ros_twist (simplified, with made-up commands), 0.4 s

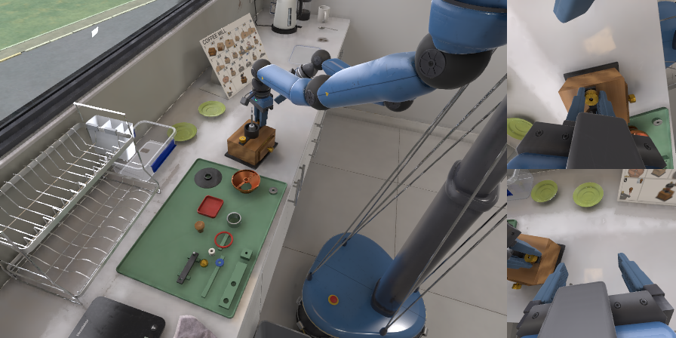R 621 -206 1002, 61 24 -75, 36 -93 0, 94. L 618 -44 962, 0 0 -100, -92 40 0, 25. Base. Camera 91 845 1737, 37 -59 -71, -84 -54 1

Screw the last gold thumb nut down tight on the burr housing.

right_twist: {linear: {x: 0.000, y: 0.000, z: 0.000}, angular: {x: 0.00, y: 0.00, z: 0.00}}
right_gripper: {position: 0.094}
left_twist: {linear: {x: 0.000, y: 0.001, z: 0.000}, angular: {x: 0.00, y: 0.01, z: -1.92}}
left_gripper: {position: 0.000}
cmd_vel: {linear: {x: 0.000, y: 0.000}, angular: {z: 0.000}}
